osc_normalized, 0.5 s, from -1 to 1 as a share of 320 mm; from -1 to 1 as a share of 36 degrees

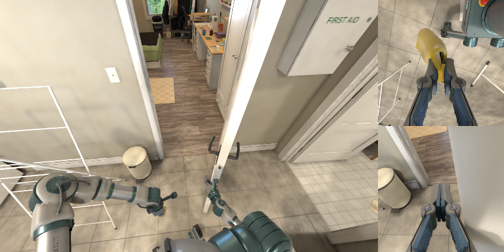R 395 -310 759, 93 -17 -34, -24 -95 -19, 0. L 308 24 833, -4 -1 -100, -100 0 4, 7. Base. Head -25 46. Camera 73 -32 1691, 63 -29 -72, -42 -91 0

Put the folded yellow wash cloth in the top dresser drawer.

[-0.181, -0.185, -0.003, 0.000, 0.000, 0.000, 1.00, 0.000, -0.005, 0.000, 0.000, 0.000, 0.000, 0.90, 0.000, 0.000, 0.000, 0.000, 0.000]
